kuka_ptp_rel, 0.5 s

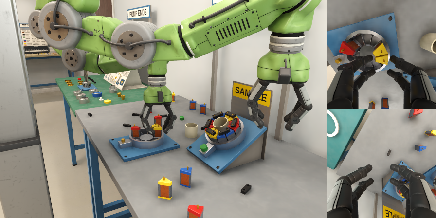R joints 45 -20 85 50 127 149 -53, 391 -462 1077, 11 9 -99, -65 76 0, 40, tips 18 -28 147, 18 28 147, -18 28 147, -18 -28 147. L joints -52 -29 66 64 141 123 -6, 295 -98 943, -2 -6 -100, 96 -27 0, 38, tips 18 26 147, 18 -28 147, -18 -22 146, -18 22 146. Torso joints 844. Base. Camera -62 -785 1263, 46 83 -31, 88 -48 -1

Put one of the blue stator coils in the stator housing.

R: PTP_REL {A1 0.00, A2 -0.10, A3 0.06, A4 0.06, A5 -0.01, A6 0.02, A7 -0.01}
R: GRIP(40.8)
L: PTP_REL {A1 0.43, A2 -1.32, A3 2.84, A4 0.71, A5 -1.79, A6 3.24, A7 -1.72}
L: GRIP(37.6)
L: SET_middle({middle_x 0.0, middle_y -1.0, middle_z -0.2})
L: SET_ring({ring_x 0.0, ring_y 0.9, ring_z 0.1})
